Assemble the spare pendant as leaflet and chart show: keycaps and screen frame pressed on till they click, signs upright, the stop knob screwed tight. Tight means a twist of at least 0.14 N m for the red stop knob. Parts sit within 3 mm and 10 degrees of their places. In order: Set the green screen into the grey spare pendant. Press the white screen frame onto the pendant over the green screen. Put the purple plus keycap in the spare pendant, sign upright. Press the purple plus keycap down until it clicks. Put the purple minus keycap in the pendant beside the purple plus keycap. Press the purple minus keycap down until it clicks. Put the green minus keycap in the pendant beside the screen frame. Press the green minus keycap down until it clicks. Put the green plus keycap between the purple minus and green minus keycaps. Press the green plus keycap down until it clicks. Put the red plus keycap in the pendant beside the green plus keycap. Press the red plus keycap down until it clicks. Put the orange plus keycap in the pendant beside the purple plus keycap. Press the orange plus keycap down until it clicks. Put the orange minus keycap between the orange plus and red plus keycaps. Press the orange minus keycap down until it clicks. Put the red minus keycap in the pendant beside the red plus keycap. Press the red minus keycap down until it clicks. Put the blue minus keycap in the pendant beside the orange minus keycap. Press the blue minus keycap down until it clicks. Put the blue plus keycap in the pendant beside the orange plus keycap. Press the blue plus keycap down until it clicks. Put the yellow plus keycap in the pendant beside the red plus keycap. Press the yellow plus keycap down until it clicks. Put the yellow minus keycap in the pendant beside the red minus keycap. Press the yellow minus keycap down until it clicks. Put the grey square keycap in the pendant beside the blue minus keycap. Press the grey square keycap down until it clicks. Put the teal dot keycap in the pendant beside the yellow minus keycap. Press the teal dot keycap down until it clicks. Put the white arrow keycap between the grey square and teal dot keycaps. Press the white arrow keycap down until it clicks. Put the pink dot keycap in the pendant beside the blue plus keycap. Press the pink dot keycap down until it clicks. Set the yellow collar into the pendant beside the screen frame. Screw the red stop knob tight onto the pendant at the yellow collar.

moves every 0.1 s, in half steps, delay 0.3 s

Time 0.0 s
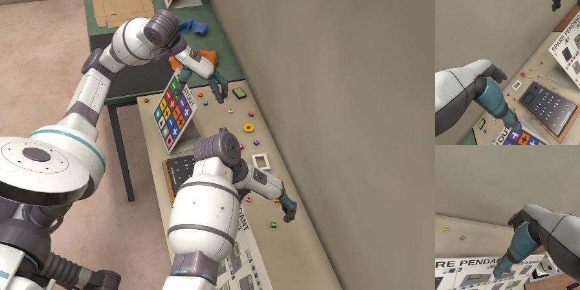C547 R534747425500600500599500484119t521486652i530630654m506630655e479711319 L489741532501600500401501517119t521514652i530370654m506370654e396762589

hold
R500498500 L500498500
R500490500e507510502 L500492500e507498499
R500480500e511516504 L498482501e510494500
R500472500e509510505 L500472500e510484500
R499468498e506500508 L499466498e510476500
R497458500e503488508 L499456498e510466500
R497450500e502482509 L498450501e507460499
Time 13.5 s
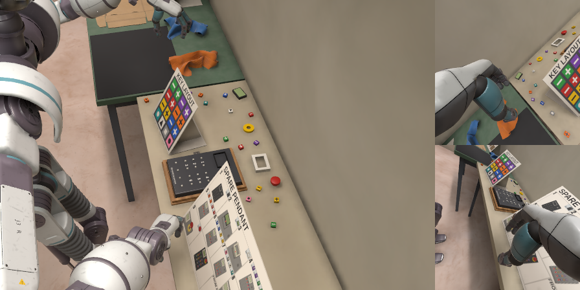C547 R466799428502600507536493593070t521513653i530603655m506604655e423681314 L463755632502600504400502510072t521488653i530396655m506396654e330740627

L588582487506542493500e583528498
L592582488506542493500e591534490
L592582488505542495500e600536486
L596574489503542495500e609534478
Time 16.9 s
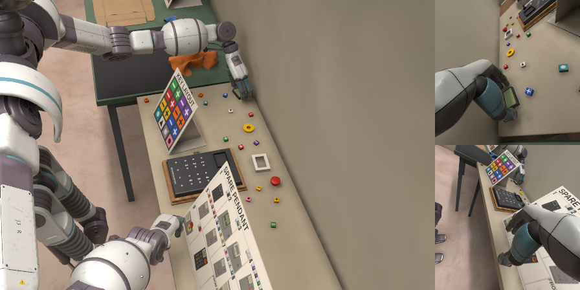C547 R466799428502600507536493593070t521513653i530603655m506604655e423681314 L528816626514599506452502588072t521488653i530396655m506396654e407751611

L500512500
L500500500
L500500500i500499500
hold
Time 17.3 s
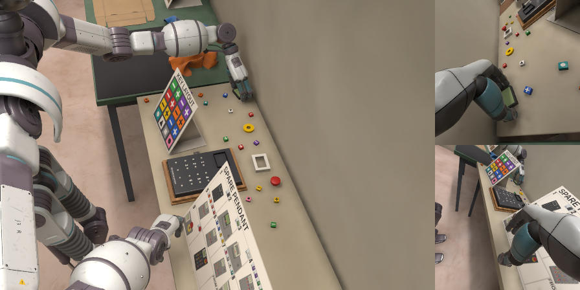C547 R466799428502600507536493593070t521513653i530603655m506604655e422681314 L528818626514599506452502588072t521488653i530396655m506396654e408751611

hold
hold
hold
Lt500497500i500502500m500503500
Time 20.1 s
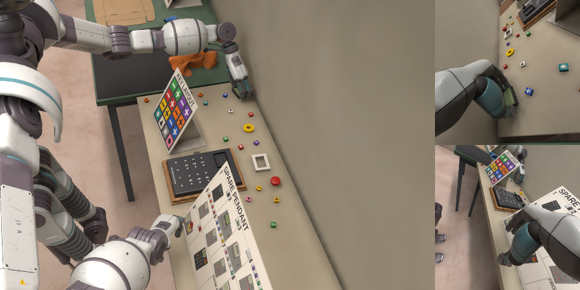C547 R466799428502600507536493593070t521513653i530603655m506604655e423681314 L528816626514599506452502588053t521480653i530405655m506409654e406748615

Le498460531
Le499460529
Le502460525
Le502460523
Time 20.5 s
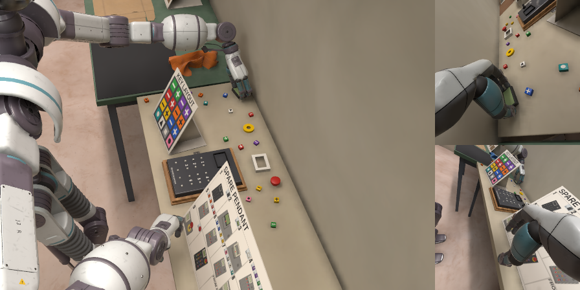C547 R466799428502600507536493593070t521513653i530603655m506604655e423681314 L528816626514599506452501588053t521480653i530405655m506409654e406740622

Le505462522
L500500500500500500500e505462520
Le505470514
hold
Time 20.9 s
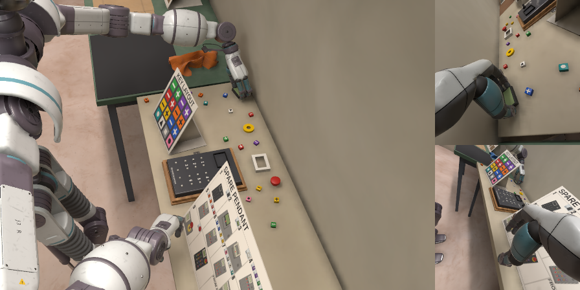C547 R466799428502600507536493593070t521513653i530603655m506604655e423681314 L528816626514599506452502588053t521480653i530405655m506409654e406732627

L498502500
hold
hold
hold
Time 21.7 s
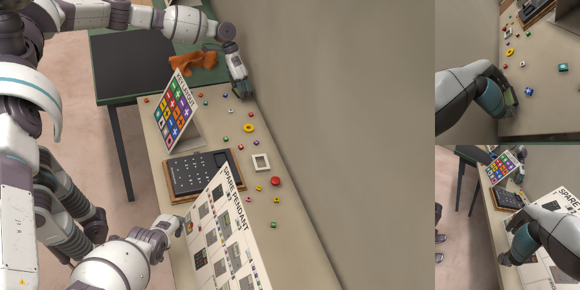C547 R466799428502600507536493593070t521513653i530603655m506604655e423681314 L527816626514599506452501588053t521480653i530405655m506409654e407728629

L455456431498526500500t501488498m500500501
L445480416498532500500e467488518
L441500407498536500500
L441510407498538501500
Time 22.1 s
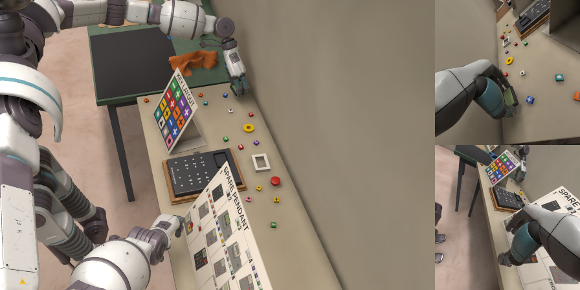C547 R466799428502600507536493593070t521513653i530603655m506604655e423681314 L522806618515599505462501592053t521480653i530405655m506409654e401724633

L440524409498536501500
L447530416498532501500
L457538433500526502500
L472540456500518502500
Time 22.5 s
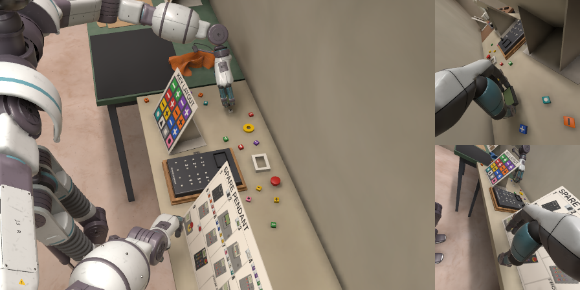C547 R466799428502600507536493593070t521513653i530603655m506604655e422681314 L511808599517599501486501599053t521479653i530404655m506408655e396725635

L485532478498510501500e506510493
L494520490
hold
L500502500500500500500
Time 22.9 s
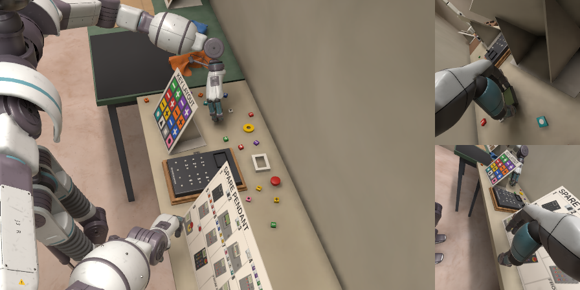C547 R466799428502600507536493593070t521513653i530603655m506604655e422681314 L504815589516599499499501600052t521479653i530404655m506408655e395728633

L500500500
hold
hold
L500504500
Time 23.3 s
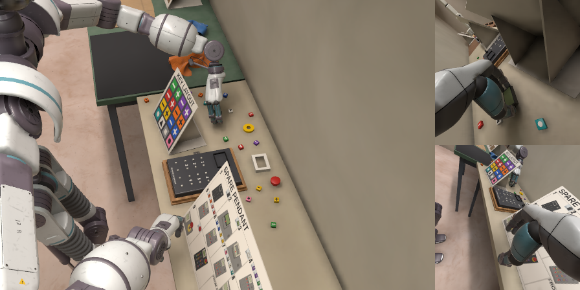C547 R466799428502600507536493593070t521513653i530603655m506604655e423681314 L504816588516599498500502600053t521479653i530404655m506408655e396728633

L500508500
L500500500
hold
hold
hold
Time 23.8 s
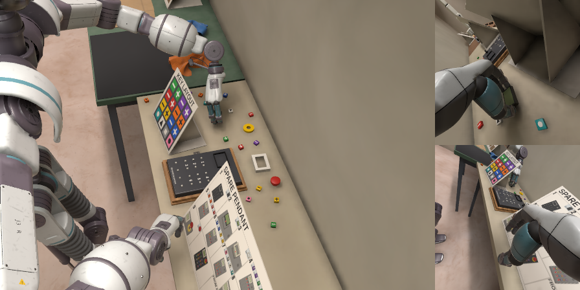C547 R466799428502600507536493593070t521513653i530603655m506604655e423681314 L504816588516599498500502600053t521479653i530404655m506408654e396728633

hold
hold
hold
L500504500
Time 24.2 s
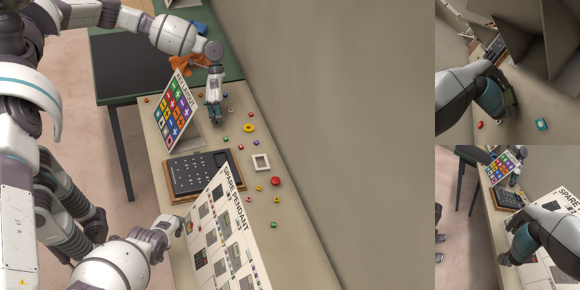C547 R466799428502600507536493593070t521513653i530603655m506604655e423681314 L504816588516599498500502600053t521479653i530404655m506408655e396728633

L500508500
L500500500
hold
hold
hold
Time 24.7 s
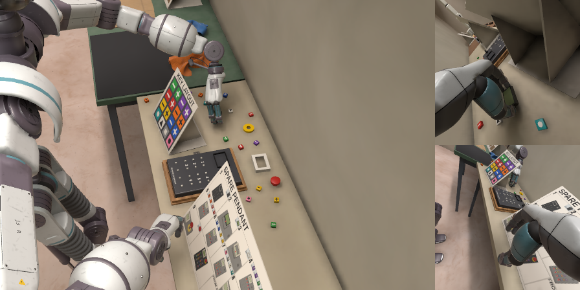C547 R466799428502600507536493593070t521513653i530603655m506604655e423681314 L504816588516599498500502600053t521479653i530404655m506408654e396729633

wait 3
L500504500
L500508500
L500500500
hold
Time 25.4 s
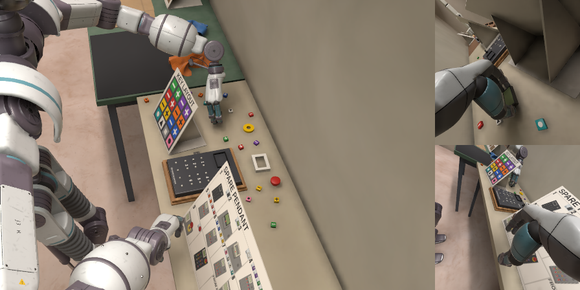C547 R466799428502600507536493593070t521513653i530603655m506604655e423681314 L504816588516599498500502600053t521479653i530404655m506408655e396729633

hold
hold
hold
hold
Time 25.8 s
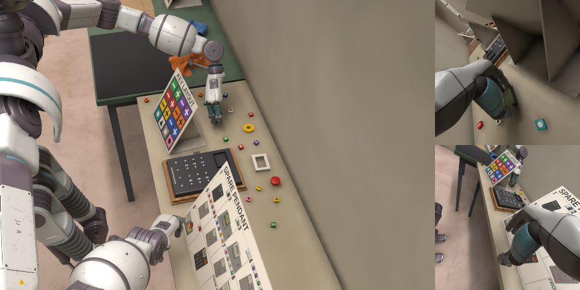C547 R466799428502600507536493593070t521513653i530603655m506604655e423681314 L504816588516599498500502600053t521479653i530404655m506408654e396729633

L500502500t502490499i499509499
L500504500t501496500i499504500
Lt500501500i500499500
L500504502m500499500
L500500502i500499500m500498500
L500492500t500501500i500499500
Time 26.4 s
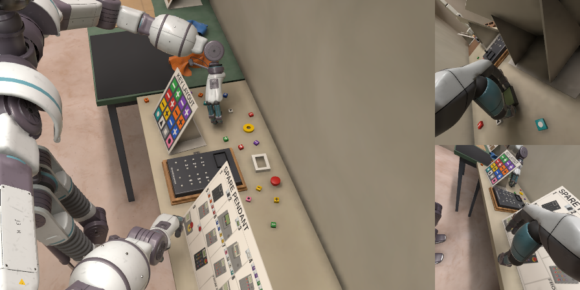C547 R466799428502600507536493593070t521513653i530603655m506604655e423681314 L504816588516599498500502600053t521480653i530404655m506408654e396729633

L500480500t500503500i500497500m500496500
L502466500t500506500i500494500m500492500
L500452500t500507500i500492500m500490500
L500442500i500495500m500492500
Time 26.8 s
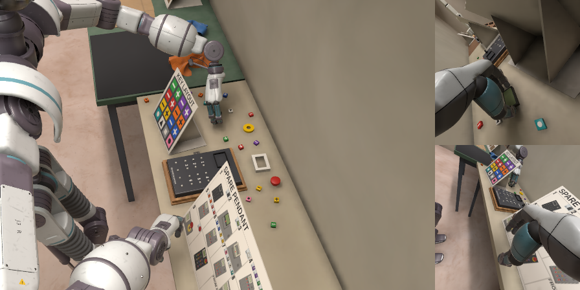C547 R466799428502600507536493593070t521513653i530603655m506604655e423681314 L504816588516599498500502600055t521481653i530403655m506407654e395729633

L500438502
L500440500
L500462500
L500486500
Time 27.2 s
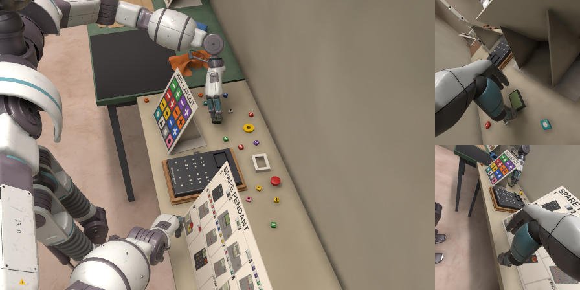C547 R466799428502600507536493593070t521513653i530603655m506604655e423681314 L504805588516599498500502600071t521488653i530395655m506397654e394724636

hold
hold
hold
Lt500503501i499497501m500506498
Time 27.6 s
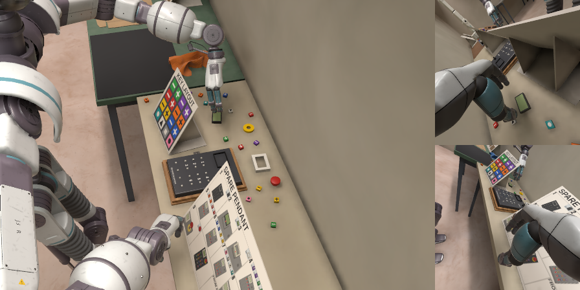C547 R466799428502600507536493593070t521513653i530603655m506604655e423681314 L504799588516599498500502600072t521488653i530395655m506396654e393722637

Lt500511501i496488501m500522488
Lt500519500i493481499m502544464
Lt500521498i493483497m502539452
Li495487497m503525454
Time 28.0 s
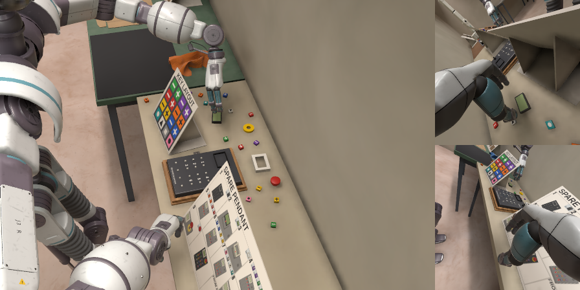C547 R466799428502600507536493593070t521513653i530603655m506604655e423681314 L504799588516599498500502600074t521492654i529390656m506404651e393722637

Lt501507498
hold
Lm500500496
Lt500501500
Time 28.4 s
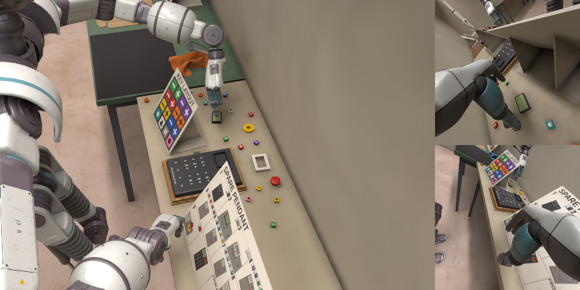C547 R466799428502600507536493593070t521513653i530603655m506604655e423681314 L504799588516599498500502600084t521512652i521371653m508445597e393722637

hold
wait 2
L500498498504502501500t500493502i500502501
L503494495508508500500t500489502i500505502e514488501
L507490487517520498500t500487501i500508502
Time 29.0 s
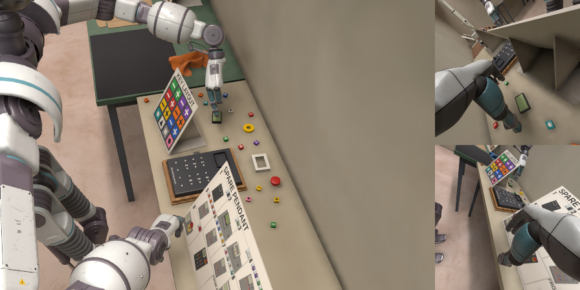C547 R466799428502600507536493593070t521513653i530603655m506604655e423681314 L504799588516599498500502600086t521514652i521370653m508445593e393722637

L508488484523532498500t500488500i500510501
L501480482525542500500t500490499i500510500
L491474487520548503500t500490500i500510500
L484470492513550505500t500491499i500510500
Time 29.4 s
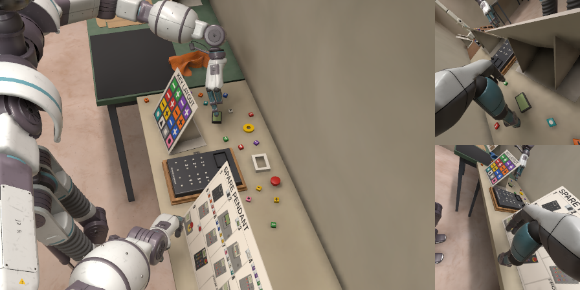C547 R466799428502600507536493593070t521513653i530603655m506604655e423681314 L504798588517599503507496600073t522504654i521375654m508445593e396720637

L482478498508552510500t500491495i500510500
L485490500503554511500t501489487i500511494
L491500502499554512500t502489482i501511488e549494479
L497514503499554514500t502494488i503510483
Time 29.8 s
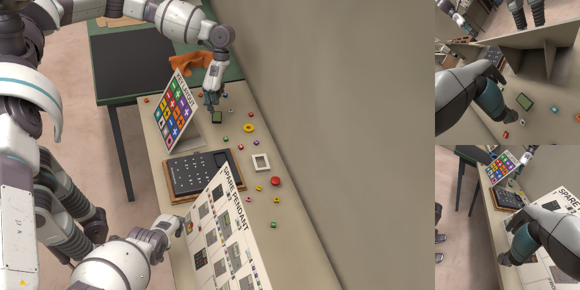C547 R466799428502600507536493593070t521513653i530603655m506604655e423681314 L503792585518598511542482589051t522489653i521391655m508445593e406718634

L503522503499552514500t501497492i501503492
L506536501499552514500i501503492
L510540501499552514500
L512546501501552513500i501502496
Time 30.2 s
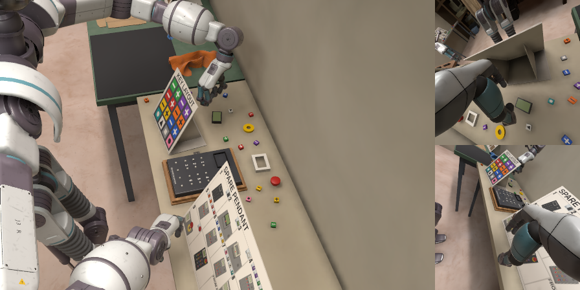C547 R466799428502600507536493593070t521513653i530603655m506604655e422681314 L501792585515599505570486570032t524477636i523405643m508445593e412717631

L514552501501552513500t501500500
L516554500501550513500t501500500e561504454
L517556498501548511500e565490455
L513552499504540509500e553492460
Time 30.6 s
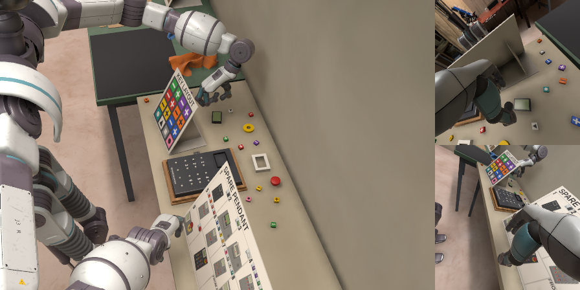C547 R466799428502600507536493593070t521513653i530603655m506604655e423681314 L503802586505600499593495535029t524476633i524408635m508445593e427721621

L510542501503528505500t499500500e535502466
L504530501501516502500
L502516500502508500500
hold
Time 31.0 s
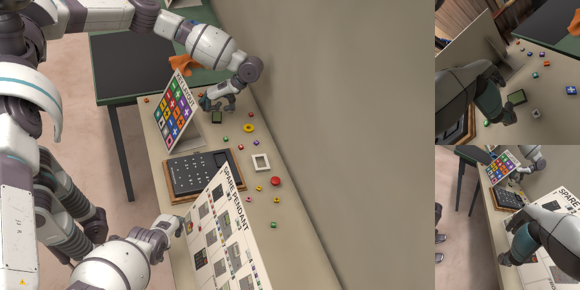C547 R466799428502600507536493593070t521513653i530603655m506604655e423681314 L505813586497600499600503505029t525476633i525408635m508445593e437720612

hold
L500500500
hold
hold
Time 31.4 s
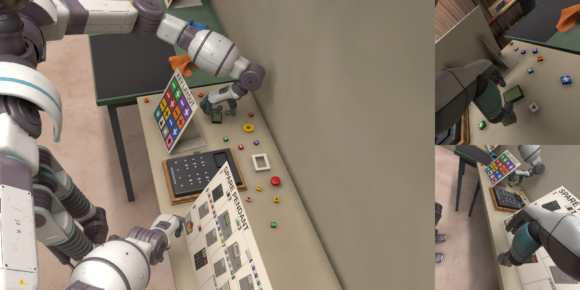C547 R466799428502600507536493593070t521513653i530603655m506604655e422681314 L506816586496600500600504500029t524476633i525408635m508445593e438721611

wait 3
L500502502
L497506503
L497508505
L497508505
L497508505
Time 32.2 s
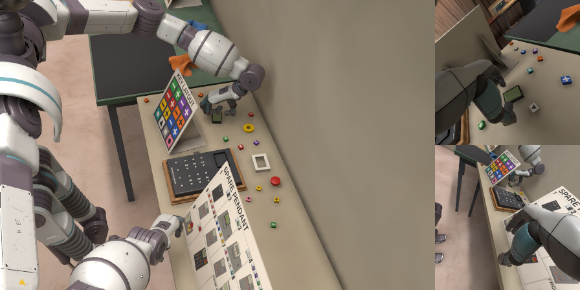C547 R466799428502600507536493593070t521513653i530603655m506604655e422681314 L506816586497600500600503500029t524476633i525408635m508445593e438721611

L495510505
L495510505
L497508505
L497508503
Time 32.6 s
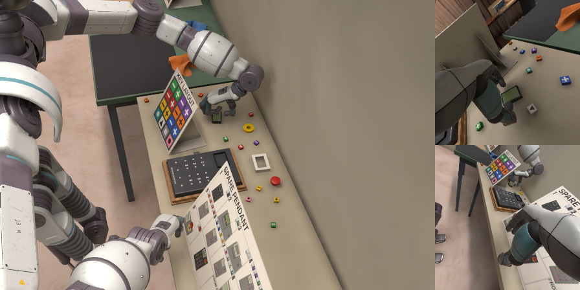C547 R466799428502600507536493593070t521513653i530603655m506604655e422681314 L505818587497600500600503500029t524476633i525408635m508445593e438722611

L498510501
L498512501
L500512500
L502512500
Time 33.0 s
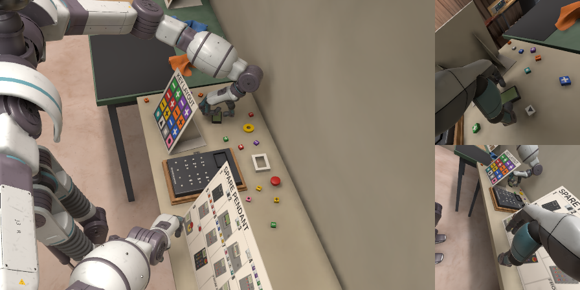C547 R466799428502600507536493593070t521513653i530603655m506604655e422681314 L504820588497600500600503500029t524476633i525408635m508445593e437723611

L500512498
L500510500
L500510500
L500510500
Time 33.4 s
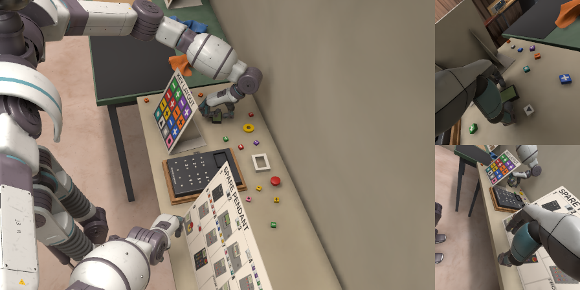C547 R466799428502600507536493593070t521513653i530603655m506604655e422681314 L504822588496600500600504500029t524476633i525408635m508445593e437724610

L500498500
hold
hold
hold
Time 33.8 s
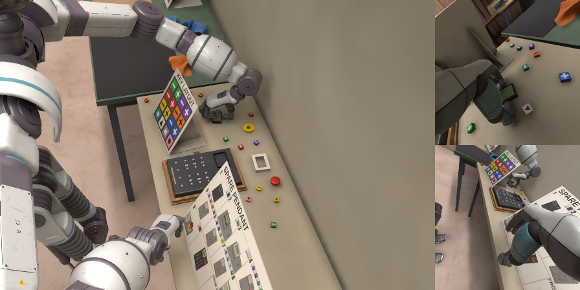C547 R466799428502600507536493593070t521513653i530603655m506604655e422681314 L504823588497600500600503500029t524476633i525408635m508445593e437724610

hold
hold
L500498498
hold
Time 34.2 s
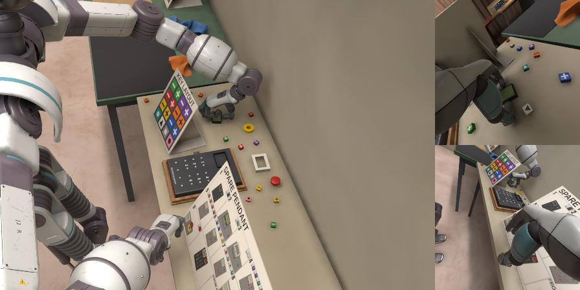C547 R466799428502600507536493593070t521513653i530603655m506604655e422681314 L504823588497600500600503500029t524476633i525408635m508445593e437724610

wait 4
L500502500
hold
hold
hold
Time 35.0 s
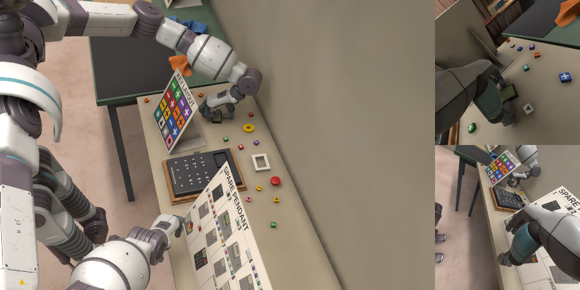C547 R466799428502600507536493593070t521513653i530603655m506604655e422681314 L504823588497600500600503500029t524476633i525408635m508445593e437724610

L498496500t500499500i500501500
L496492499t500495500i500505500
Lt500492500i501508501
Lt500495500i500505500
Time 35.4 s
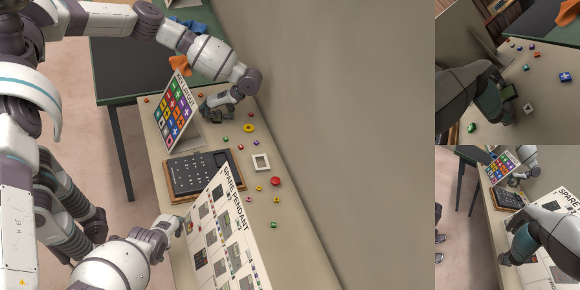C547 R466799428502600507536493593070t521513653i530603655m506604655e422681314 L504823588497600500600503500029t524476633i525408635m508445593e437724610

L500500500500498500500t500497500i500505500
Lt500502499i500502499
L500500500500500500500t501498498i501505498m500500497
Lm500501496
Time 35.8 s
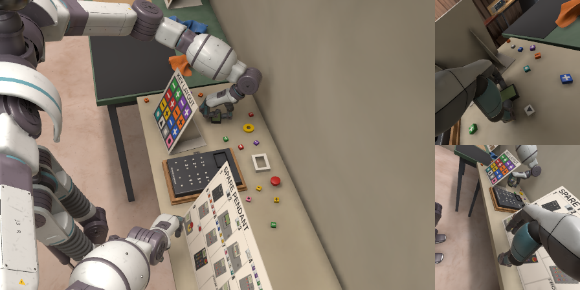C547 R466799428502600507536493593070t521513653i530603655m506604655e422681314 L504822587497600500600503500020t524470634i525414635m508445593e437724610

Lt500497499i500503499
Lt500497500m500500496
Li501504499
Lt500496499i501506499m500500497
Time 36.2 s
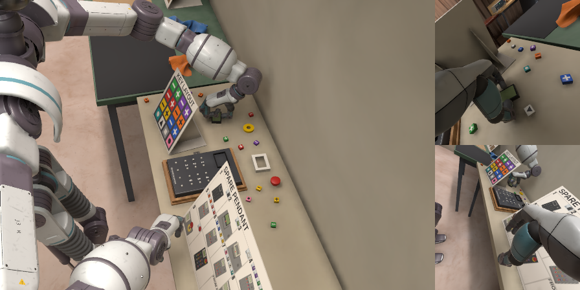C547 R466799428502600507536493593070t521513653i530603655m506604655e422681314 L504822587497600500600503500019t525470633i525415635m508446589e437724610

L500500500
L500496500t500495498i501507498m500500498
L500490500
L500480500500498500500t500493497i501509497m500499497
L501472496499492498500
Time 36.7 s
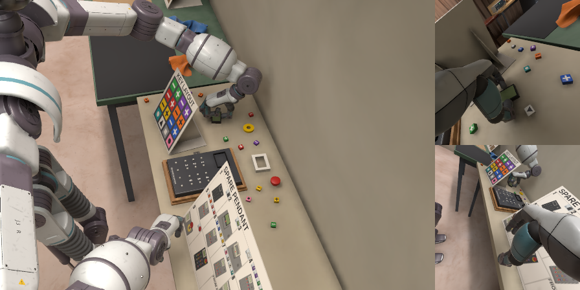C547 R466799428502600507536493593070t521513653i530603655m506604655e422681314 L504822587497600500600503500019t525470634i526416635m508446585e437724611

L504464483498470491500t500492497i502510497m500499497
L508462469497448487500
L508468459498434485500t500491497i502511496m500500498e463500532
L510476453498426485500e459504531
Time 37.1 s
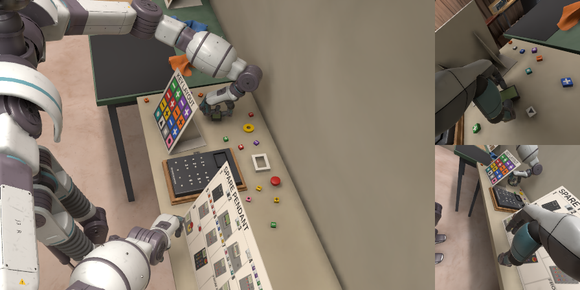C547 R466799428502600507536493593070t521513653i530603655m506604655e422681314 L504817587498600499600502505019t525470633i525416636m508445582e435722613

L508480451499424487500e455508530
L507480448499424489500t500490496m500500498e451510529
L507480446501422490500e451508529
L505478446500422492500e454506528
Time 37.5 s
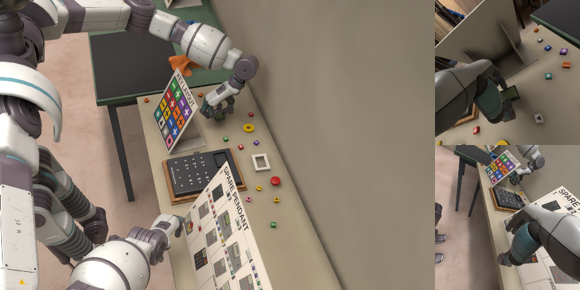C547 R466799428502600507536493593070t521513653i530603655m506604655e422681314 L506811578509600501586492550019t525470634i526416636m508445580e427723620

L506476444500422494500e456504526
L505476446497422495500
L506474444497424497500
L503474445497424497500
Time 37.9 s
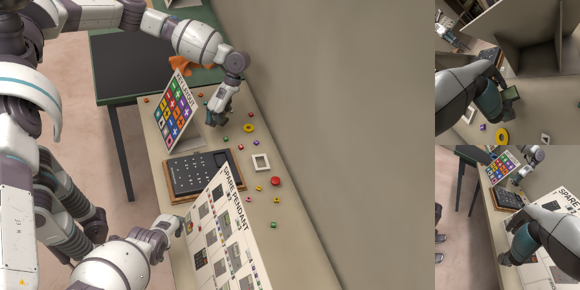C547 R466799428502600507536493593070t521513653i530603655m506604655e422681314 L508806568512599509547486587019t524470634i526416636m508445579e418724625

L504474443497422497500
L502478445497422497500
L502480445495424497500e477504511
L502482445493424496500e473524499
